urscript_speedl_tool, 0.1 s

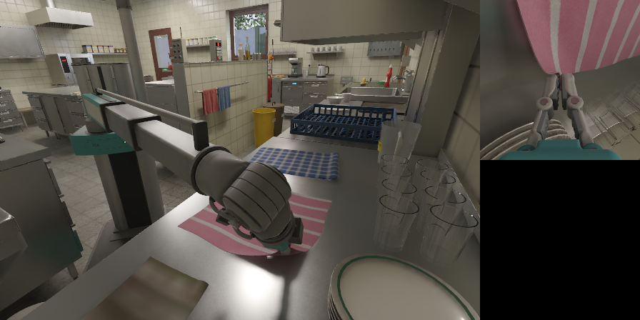R 75 327 342, 30 85 44, 27 -51 82, 2. Camera 376, -1 40 92, 100 3 0

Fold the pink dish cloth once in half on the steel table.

speedl(in_tool([0.011, 0.085, -0.025, -0.55, -0.09, 0.42]), a=5)
rq_move(255)
